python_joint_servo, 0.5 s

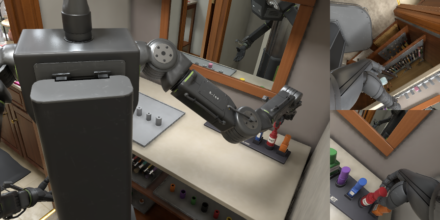R joints -43 42 71 72 60 -57 -10, 119 -772 971, 0 1 -100, 60 -80 -1, 16, tips 12 23 104, 21 53 105, 4 51 105, -9 36 47, -19 35 42. L joints -54 7 2 97 107 -50 55, 146 114 815, 64 -73 22, -5 25 97, 81, tips 13 10 103, 18 -89 104, 3 -90 105, -11 -90 102, -24 -88 86. Torso joints 848. Base. Camera -620 -2 1621, 78 -28 -56, -28 -96 8
right.servo_j([-0.755, 0.727, 1.246, 1.263, 1.047, -1.002, -0.171])
right.gripper.move(0.016)
right.move_thumb(0.012, 0.023, 0.104)
right.move_index(0.021, 0.053, 0.105)
right.move_middle(0.004, 0.051, 0.105)
right.move_ring(-0.009, 0.036, 0.047)
right.move_little(-0.019, 0.035, 0.042)
left.servo_j([-0.940, 0.124, 0.039, 1.685, 1.863, -0.865, 0.963])
left.gripper.move(0.081)
left.move_thumb(0.013, 0.010, 0.103)
left.move_index(0.018, -0.089, 0.104)
left.move_middle(0.003, -0.090, 0.105)
left.move_ring(-0.011, -0.090, 0.102)
left.move_little(-0.024, -0.088, 0.086)
torso.move(0.848)
base.move(0.000, 0.000, 0.000)

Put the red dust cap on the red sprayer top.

right.servo_j([-0.752, 0.725, 1.238, 1.265, 1.038, -0.995, -0.165])
right.gripper.move(0.001)
right.move_thumb(0.014, 0.042, 0.097)
right.move_index(0.018, 0.040, 0.100)
right.move_middle(0.005, 0.043, 0.101)
right.move_little(-0.018, 0.035, 0.043)
